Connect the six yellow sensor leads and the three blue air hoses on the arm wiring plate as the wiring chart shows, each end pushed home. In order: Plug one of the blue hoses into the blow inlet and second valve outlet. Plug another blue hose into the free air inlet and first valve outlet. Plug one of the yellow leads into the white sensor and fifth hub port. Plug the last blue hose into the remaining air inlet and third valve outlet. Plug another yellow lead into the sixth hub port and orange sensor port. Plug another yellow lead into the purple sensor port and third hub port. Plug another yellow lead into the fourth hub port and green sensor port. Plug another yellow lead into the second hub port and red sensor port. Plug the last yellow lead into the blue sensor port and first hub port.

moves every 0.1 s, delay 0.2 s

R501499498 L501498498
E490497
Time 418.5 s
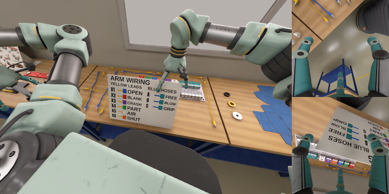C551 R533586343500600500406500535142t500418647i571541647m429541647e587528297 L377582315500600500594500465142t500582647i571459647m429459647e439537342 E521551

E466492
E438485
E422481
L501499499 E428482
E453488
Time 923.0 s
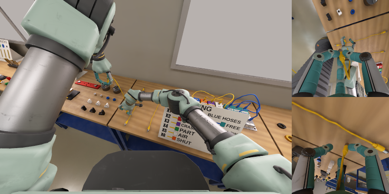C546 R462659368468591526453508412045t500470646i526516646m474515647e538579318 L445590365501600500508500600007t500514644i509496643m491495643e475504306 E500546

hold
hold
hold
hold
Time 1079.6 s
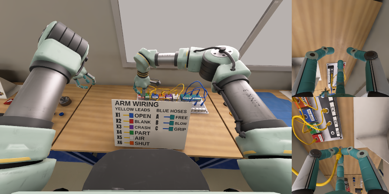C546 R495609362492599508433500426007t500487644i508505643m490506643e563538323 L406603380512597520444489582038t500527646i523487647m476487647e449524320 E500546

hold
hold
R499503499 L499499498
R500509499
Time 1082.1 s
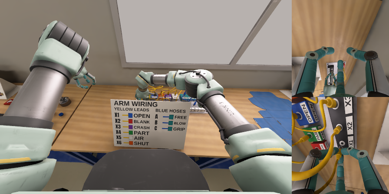C546 R494640375493598520433510426007t500487644i508505643m490506643e554560324 L406603380511597520444489582038t500527646i523487647m476487647e447524320 E500546

R503509498
R502510498
R501511499
R501511499
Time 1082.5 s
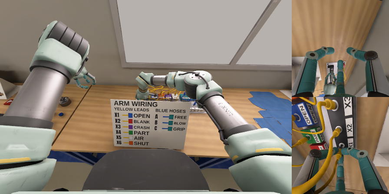C546 R495642375493598519433510426007t500487644i508505643m490506643e553562324 L406603380511597520444489582038t500527646i523487647m476487647e447524320 E500546

R502512499
R502513499
R502512499
hold
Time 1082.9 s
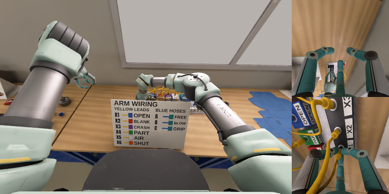C546 R495645376493598519433510426007t500487644i508505643m490506643e553563324 L406603381511597521444489582038t500527646i523487647m476487647e447524320 E500546

R501504499
R502500499
R502498499
R502496499
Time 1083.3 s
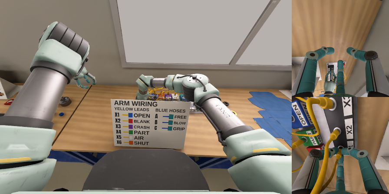C546 R495646376493598519433510426007t500487644i508505643m490506643e552564324 L406603381511597521444489582038t500527646i523487647m476487647e447524321 E500546

hold
R502496499
hold
hold
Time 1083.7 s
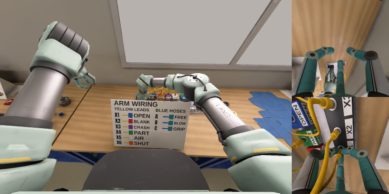C546 R495645375494598519433510426007t500487644i508506643m490506643e553563323 L406603380511597520444489582038t500527646i523487647m476487647e447524319 E500546

Rt500522486i475484478m526484478
Rt500509495i489493492m512492492
Rt500492502i508503502m494503502
Rt500486503i515508504m487507504
Rt500485503i517509504m485508504
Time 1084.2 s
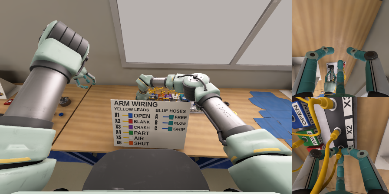C546 R495645375493598519433510426010t500485644i509506643m489507643e553563323 L406603380511597520444489582038t500527646i523487647m476487647e448524319 E500546

Rt500489502i511506503
Rt500494501i504502501m496502501
Rt500497500
Rt500499500
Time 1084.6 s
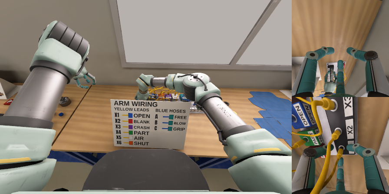C546 R495645375494598519433510426042t500469647i524514647m476514647e553563323 L406603380511597520444489582038t500527646i523487647m476487647e447524319 E500546

Rt500501499
Rt500502499i499500499m501500499
Rt500503500
R501498498t500503500
hold
R501495498
R501491498
R501484498
R501477498
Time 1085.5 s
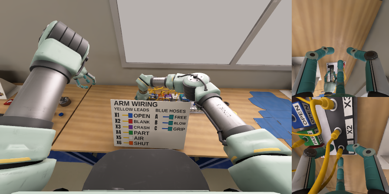C546 R495644375494598519433510426038t500473647i523514646m477514646e553563324 L406603380511597520444489582038t500527646i523487647m476487647e447524319 E500546

R501471496
R501468492
R500467487
R499467482
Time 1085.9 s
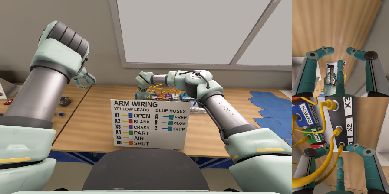C546 R495638375494598519433510426038t500473647i523514646m477514646e555557324 L406603380511597520444489582038t500527646i523487647m476487647e447524319 E500546

R498470479
R498473478
R499479480
R499484484
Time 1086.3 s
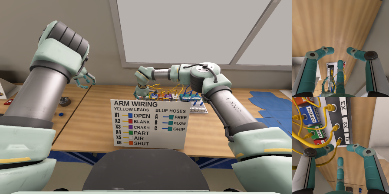C546 R494628370493598519433510426038t500473647i523514646m477514646e558550324 L406603380511597520444489582038t500527646i523487647m476487647e447524320 E500546

R500489489
R500493493
hold
hold
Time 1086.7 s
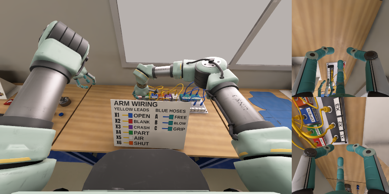C546 R494624365493598519433510426038t500473647i523514646m477514646e559547324 L406603380511597520444489582038t500527646i523487647m476487647e447524320 E500546

hold
R501496498
R501492498
R501485499 L501497499
R501478499 L501495499
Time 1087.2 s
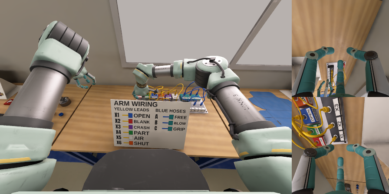C546 R494623365494598519433510426038t500473647i523514646m477514646e559546324 L406603380511597520444489582038t500527646i523487647m476487647e447524320 E500546

R501467499 L501491498
R501458498 L501487498
R501449498 L501481498
R501444498 L501477498
